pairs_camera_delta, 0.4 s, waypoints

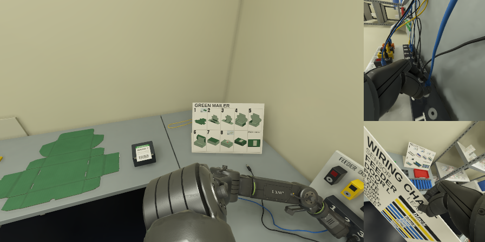R 286 579 -566, -16 76 63, 87 42 -27, 0, tips 13 34 104, 18 44 105, 4 43 104, -11 40 102, -23 41 91. L 555 390 586, 67 44 60, -34 -53 78, 3, tips 13 -28 104, 13 -49 105, 6 -38 53, -9 -36 47, -18 -35 43. Base. Head 86 34. Camera 1563, 0 -83 -56

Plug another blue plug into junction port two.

R: position x=+0 y=-1 z=+0 rotation rx=-0.1 ry=+0.0 rz=+0.0 thumb thumb_x=+0 thumb_y=+30 thumb_z=-18 index index_x=-2 index_y=-22 index_z=-12 middle middle_x=+0 middle_y=-4 middle_z=-2 ring ring_x=+2 ring_y=-6 ring_z=-3 little little_x=+0 little_y=+0 little_z=+0 | L: position x=+8 y=-1 z=+1 rotation rx=+0.8 ry=-1.2 rz=-3.5 grip=-3 thumb thumb_x=+0 thumb_y=-12 thumb_z=-4 index index_x=+2 index_y=+12 index_z=-5 middle middle_x=+0 middle_y=+0 middle_z=+0 ring ring_x=+0 ring_y=+0 ring_z=+0 little little_x=+0 little_y=+0 little_z=+0 | head pan=-0.1 tilt=+0.0
